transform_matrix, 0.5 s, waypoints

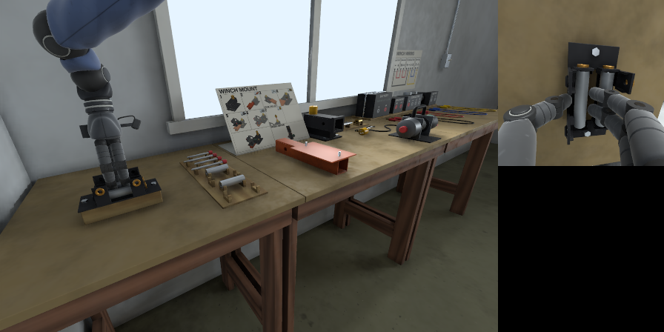R 806 306 69, -17 -2 -98, -97 -19 17, 26, tips 0 -26 176, 15 22 177, -15 23 178. Camera 177 155 311, 88 -30 -37, -34 -94 -5
matrix: 0.188 -0.966 -0.175 0.806 -0.982 -0.188 -0.017 0.306 -0.017 0.175 -0.984 0.069; gripper: 0.026; thumb: 0.000 -0.026 0.176; index: 0.015 0.022 0.177; middle: -0.015 0.023 0.178

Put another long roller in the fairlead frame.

matrix: 0.188 -0.967 -0.174 0.805 -0.982 -0.188 -0.016 0.305 -0.017 0.174 -0.985 0.109; gripper: 0.027; thumb: 0.000 -0.025 0.176; index: 0.015 0.025 0.178; middle: -0.015 0.025 0.178
